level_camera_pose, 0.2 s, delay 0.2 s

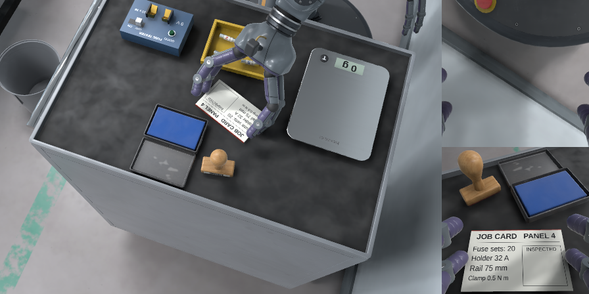R 44 830 393, -47 67 -57, -77 0 64, 117, tips 22 -68 176, 22 68 176, -22 70 176, -22 -68 176. L 697 1386 1050, 4 100 -8, -24 9 97, 151, tips 22 87 176, 22 -87 176, -22 -87 176, -22 87 176. Camera 1821, 3 94 35, 100 -3 0
R511707348453567443423500564117t500500500i500500500m500500500r500500500 L674846513504600492476509597151t500500500i500500500m500500500r500500500

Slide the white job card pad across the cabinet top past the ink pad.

R499708355472568433408500539117t500499500m500496501r500509501 L674846512504600492476509597151
